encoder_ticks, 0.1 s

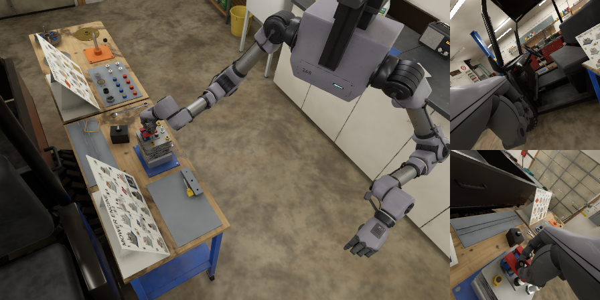R joints 8 26 87 -11 -96 88, 427 -550 217, -1 0 -100, -6 -100 0, 1, tips 13 35 124, 21 58 125, 5 45 63, -12 43 56, -28 40 51. L joints -25 42 124 23 -36 24, 435 358 280, 32 -14 -94, -94 9 -34, 0, tips 21 -44 80, 20 -47 125, 5 -44 74, -11 -40 66, -27 -37 60. Torso joints 676. Base. Camera 1036 168 1256, -55 -30 -78, -57 81 9
2144,2347,3041,1925,951,3049,1,13,35,124,21,58,125,5,45,63,-12,43,56,-28,40,51,1768,2523,3456,2308,1639,2325,0,21,-44,80,20,-47,125,5,-44,74,-11,-40,66,-27,-37,60,676,0,0,2048

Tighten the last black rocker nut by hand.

2151,2343,3035,1920,944,3058,0,20,44,121,20,47,121,5,45,63,-12,42,56,-27,40,51,1769,2524,3456,2309,1639,2325,0,21,-45,81,21,-47,125,5,-44,74,-11,-40,66,-27,-37,60,676,0,0,2048
